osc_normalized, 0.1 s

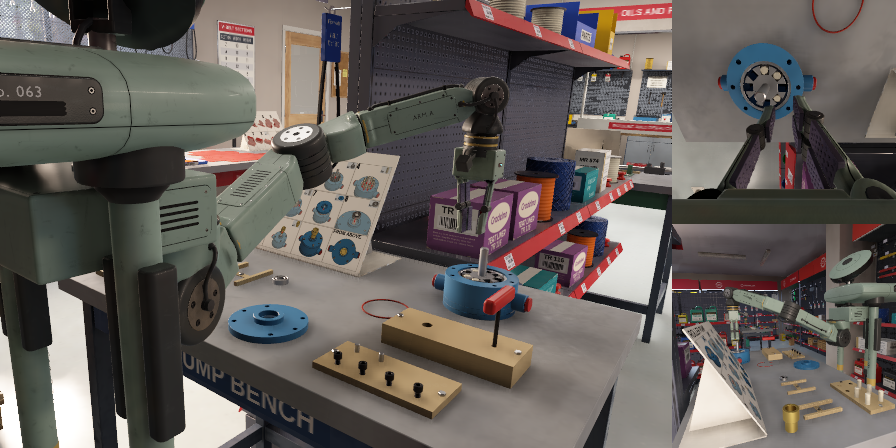R 810 -169 162, 0 0 -100, 0 100 0, 22. Base. Camera -161 -561 399, 78 58 -24, 61 -79 3

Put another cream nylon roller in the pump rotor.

[-0.086, 0.114, -0.002, 0.000, 0.000, 0.000, 0.64, 0.000, 0.000, 0.000]
